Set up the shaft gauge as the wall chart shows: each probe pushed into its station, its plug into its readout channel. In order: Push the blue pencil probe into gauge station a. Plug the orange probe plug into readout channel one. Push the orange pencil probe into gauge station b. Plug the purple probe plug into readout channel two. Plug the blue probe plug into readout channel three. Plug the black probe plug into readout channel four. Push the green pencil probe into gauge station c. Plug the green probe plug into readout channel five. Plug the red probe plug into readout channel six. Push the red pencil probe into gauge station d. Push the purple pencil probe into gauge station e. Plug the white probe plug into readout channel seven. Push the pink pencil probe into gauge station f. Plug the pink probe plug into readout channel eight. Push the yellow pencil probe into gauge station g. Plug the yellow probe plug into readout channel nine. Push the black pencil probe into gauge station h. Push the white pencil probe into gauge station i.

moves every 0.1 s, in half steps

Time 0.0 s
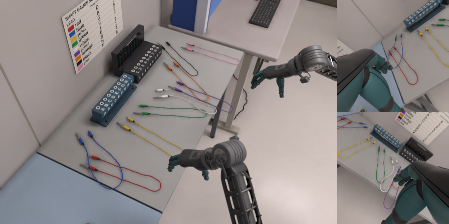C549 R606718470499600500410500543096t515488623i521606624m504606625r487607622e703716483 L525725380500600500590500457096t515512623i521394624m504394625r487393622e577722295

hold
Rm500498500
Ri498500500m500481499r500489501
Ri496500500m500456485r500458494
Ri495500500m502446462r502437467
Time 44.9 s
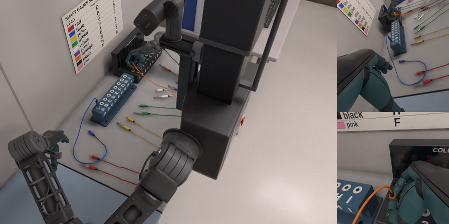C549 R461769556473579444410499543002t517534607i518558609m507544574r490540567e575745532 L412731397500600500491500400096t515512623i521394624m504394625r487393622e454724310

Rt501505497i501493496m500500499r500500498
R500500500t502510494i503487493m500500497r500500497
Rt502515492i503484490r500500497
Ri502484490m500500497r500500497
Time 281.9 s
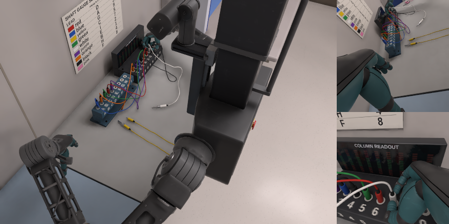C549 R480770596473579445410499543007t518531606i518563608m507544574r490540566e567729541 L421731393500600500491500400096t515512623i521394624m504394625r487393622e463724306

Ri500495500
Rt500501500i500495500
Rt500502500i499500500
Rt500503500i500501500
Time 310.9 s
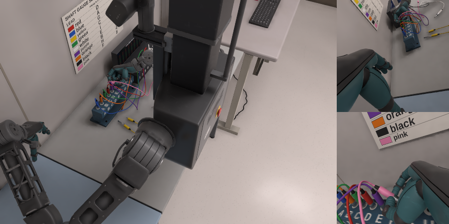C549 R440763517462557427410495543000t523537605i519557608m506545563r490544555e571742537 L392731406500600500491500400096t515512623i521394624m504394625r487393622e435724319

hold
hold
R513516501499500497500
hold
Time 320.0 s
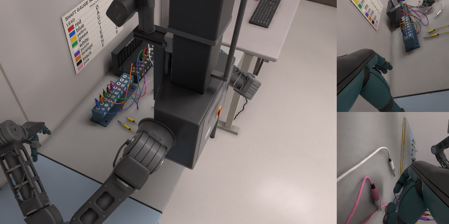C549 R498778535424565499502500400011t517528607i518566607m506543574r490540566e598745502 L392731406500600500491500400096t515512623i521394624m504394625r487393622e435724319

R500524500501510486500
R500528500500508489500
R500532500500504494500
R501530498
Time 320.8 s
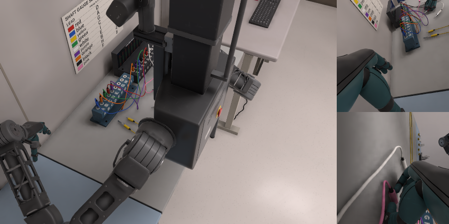C549 R498788535429571503496501400011t517528606i518566607m506543574r490540566e597746501 L392731406500600500491500400096t515512623i521394624m504394625r487393622e435724319

Rt500505500i500496500
hold
Rt501504500i501496500
Ri501496500
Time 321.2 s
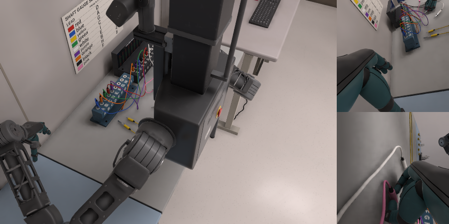C549 R498788535429571503496501400005t517533606i518563607m506543574r490540566e597746501 L392731406500600500491500400096t515512623i521394624m504394625r487393622e435724319

Ri501496500
Rt500502500i500496500
Ri500496501
Ri499501500
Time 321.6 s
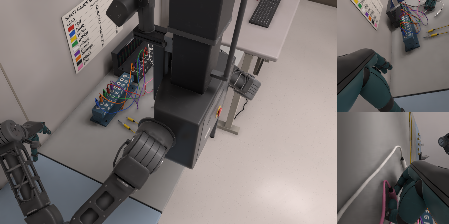C549 R498788535429571503496501400002t517534606i518559608m506543574r490540566e597746501 L392731406500600500491500400096t515512623i521394624m504394625r487393622e435724319

Rt501504498i501496498m500500499r500500499
Rt502510494i502490494m500500497r500500497
Rt502514492i503485492
Rt501507497i501493497m500500499r500500499
R502500501t500500501i500501500m500500502r500500502
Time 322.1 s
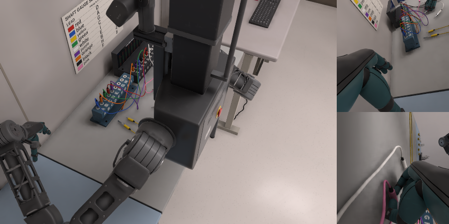C549 R498788535429571503496501400001t517535606i518559607m506543572r490540564e597746501 L392731406500600500491500400096t515512623i521394624m504394625r487393622e435724319

R500492500t500497501i500503500
R500482500t500495501i500505500e506492507
R500472500t499495500i499505500
R499466502t500496499
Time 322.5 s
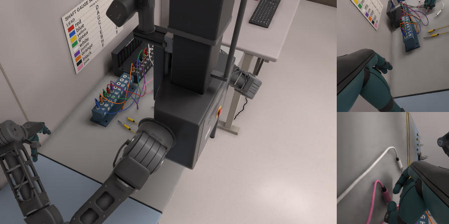C549 R498783535429571503496501400009t517530607i518564607m506543574r490540566e598745502 L392731406500600500491500400096t515512623i521394624m504394625r487393622e435724319

R500464500
R498470499500502500500t501499500
R498482499
R500492500
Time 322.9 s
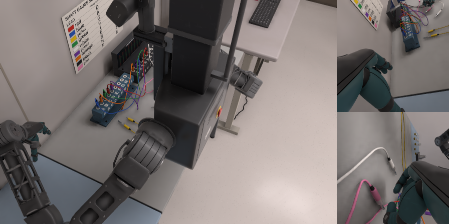C549 R498778535430571504495501400010t518529606i517565607m506543574r490540566e599744503 L392731406500600500491500400096t515512623i521394624m504394625r487393622e435724319

Rt500499500i500501500
hold
R500500500
R500508500500498500500
R500524500500496500500
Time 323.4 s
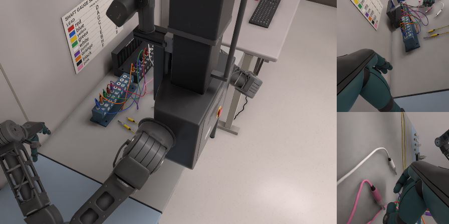C549 R498779535429571503496501400012t518528606i518566607m506543574r490540566e599744503 L392731406500600500491500400096t515512623i521394624m504394625r487393622e435724319

R501534498
R501536498500498500500
R501534498
R500526500
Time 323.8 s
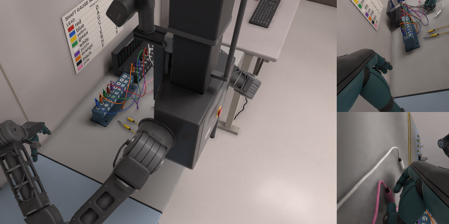C549 R498786535429571502497501400012t518528606i518566607m506543574r490540566e598745502 L392731406500600500491500400096t515512623i521394624m504394625r487393622e435724319

R500516500
R500508500
hold
Rt500504501i500496501
hold
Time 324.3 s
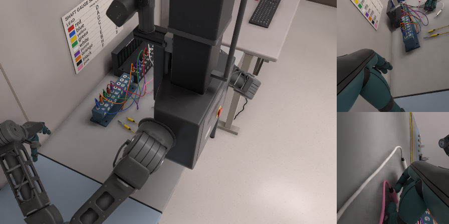C549 R498788535429571502497501400011t517529606i517566607m506543574r490540566e597745502 L392731406500600500491500400096t515512623i521394624m504394625r487393622e435724319

Ri501495500
Rt501502500i501495500
Rt501502500i501495500
Ri501495500
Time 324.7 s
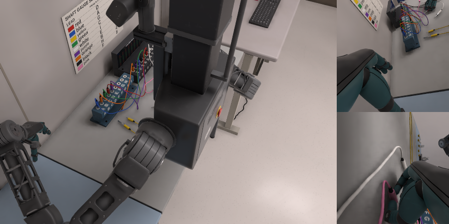C549 R498788535429571502497501400005t517532606i518561607m506543574r490540566e597745502 L392731406500600500491500400096t515512623i521394624m504394625r487393622e435724319

Rt500502500i500495500
Rt500503500i500495500
Rt501501499i500498499
Rt502507496i502493496m500500498r500501498
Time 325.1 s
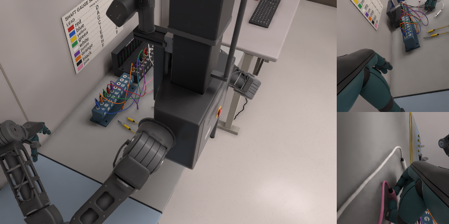C549 R498788535429571502497501400002t517534607i518558608m506543574r490540566e598745502 L392731406500600500491500400096t515512623i521394624m504394625r487393622e435724319

Rt502513492i502488492m500500497r500500497
R502502501t502514492i503486492m500500497r500500497
R500490500t502516492i503485492m500500497r500500497
R496474500m500500497r500500497
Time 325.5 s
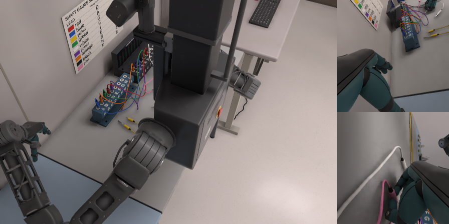C549 R498788535430571502497501400001t517534606i518558607m507543571r490540563e598745502 L392731406500600500491500400096t515512623i521394624m504394625r487393622e435724319

R489454500498500499500t501512494i502489494m500500497r500500497
R487442499496502499500t501507496i501493496m500500497r500501497
R486446497490510494500m500500497r500501497
R487456495481520488500m500500497
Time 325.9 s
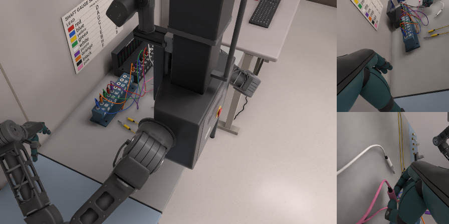C549 R496776534431573502494497400001t518534606i518558608m507543566r490541558e597744505 L392731406500600500491500400096t515512623i521394624m504394625r487393622e435724319

R485460494475524486500m500500497r500501498
R484460496475524486500
R484460498477522487500m500501499r500501499
R486460497476522484500
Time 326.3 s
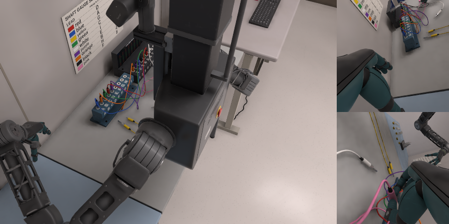C549 R493768533440580500475481405001t518534606i518557608m507544563r490542556e596745508 L392731406500600500491500400096t515512623i521394624m504394625r487393622e435724319

R485460494476524484500e499492519
R483462495477524487500
R481462494475524486500
R479464494475524486500
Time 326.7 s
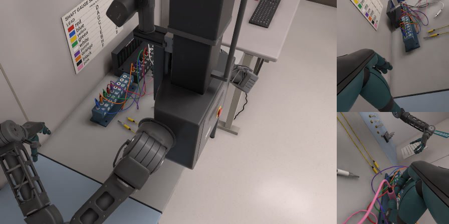C549 R489759532449586494456468416002t518534606i518557608m507544563r490543556e595743512 L392731406500600500491500400096t515512623i521394624m504394625r487393622e435724319

R478466491477522487500
R477468489477522487500
R474468490475524486500
R472470489476524484500
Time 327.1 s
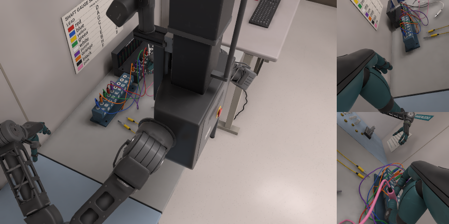C549 R484752529457589487438460432002t518534606i518557608m507544563r490543556e594743516 L392731406500600500491500400096t515512623i521394624m504394625r487393622e435724319

R471474486476524484500
R469474486475524486500
R469476486477524487500e491488527
R467478485477524487500e493486527
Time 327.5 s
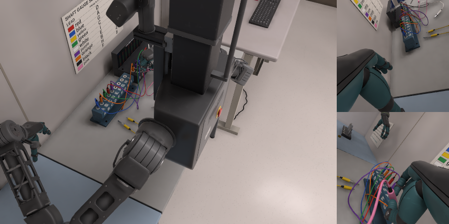C549 R478746526464591477423458452002t518534606i518557608m507544563r490543556e591741522 L392731406500600500491500400096t515512623i521394624m504394625r487393622e435724319

R467480485475524486500
R467482485475524486500
R467482485477524487500
R468482483475524486500
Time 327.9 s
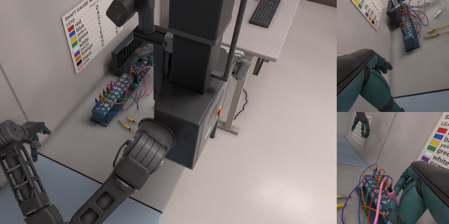C549 R471742522469589467412460475002t518534606i518557608m507544563r490543556e589738528 L392731406500600500491500400096t515512623i521394624m504394625r487393622e435724319

R467482485475524486500
R467482487475524486500
R463484490477524487500t499507496m500501499
R462488492478524485500e477472541
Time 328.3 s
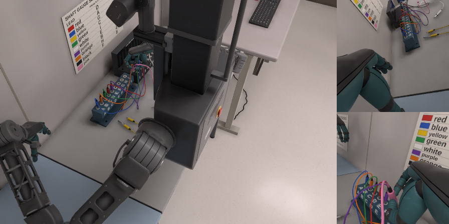C549 R464739519472586457406466495002t518534606i518557608m507544563r490543556e584735536 L392731406500600500491500400096t515512623i521394624m504394625r487393622e435724319

R461490495476524484500e474470543
R461492500475524486500e472474538
R460496503475524486500
R459500505475524486500
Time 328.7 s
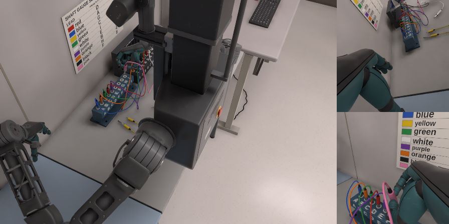C549 R455736518473579446404481520002t516534606i518558608m507545562r490543556e578728545 L392731406500600500491500400096t515512623i521394624m504394625r487393622e435724319

R460504508477524487500
R461510510477524487500
R462520509479522487500t502508496
R464532505481518488500e469502513
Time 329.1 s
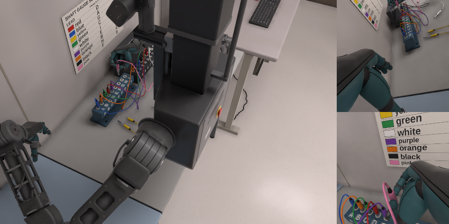C549 R446738519471572437408495538002t517534606i518558608m507545562r490543556e571726550 L392731406500600500491500400096t515512623i521394624m504394625r487393622e435724319

R474550496490510494500e480514501
R485564488496504499500
R494560483i501492496
R499544487
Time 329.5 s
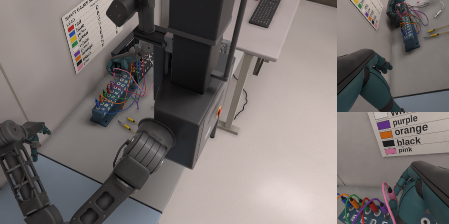C549 R442751517470569435409501543002t517534606i518558608m507545562r490543556e568730549 L392731406500600500491500400096t515512623i521394624m504394625r487393622e435724319

R500522496
hold
hold
hold
